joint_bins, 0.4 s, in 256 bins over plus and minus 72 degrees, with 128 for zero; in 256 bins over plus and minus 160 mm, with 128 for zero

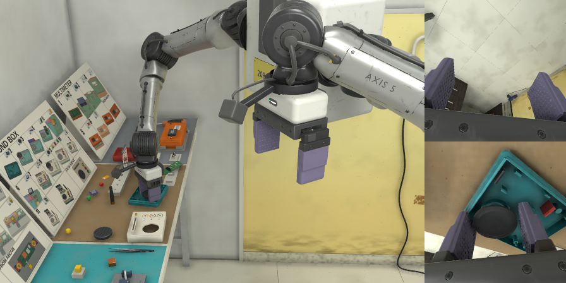R joints 46 66 -101 108 49 -50 54, 308 -368 30, 0 1 -100, 10 -100 -1, 56. L joints 75 81 -48 119 102 -115 39, 367 441 531, 0 0 -100, 0 -100 0, 94. Torso joints 501. Base. Camera 737 947 847, -40 -81 -42, -89 46 -2

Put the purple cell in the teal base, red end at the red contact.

132 138 127 135 131 127 109 151 128 128 128 128 128 128 128 255 128 128 128 128
